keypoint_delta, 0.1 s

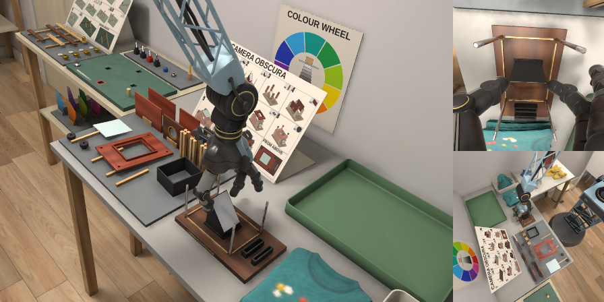R 54 667 725, 2 100 -1, 72 -1 70, 62, tips 0 -44 175, 30 100 174, 0 41 178, -30 100 174. Camera 768, 6 59 81, 100 -10 0

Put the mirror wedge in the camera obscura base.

R486457536504498478522498497t500494501i500515490m500507500r500515490
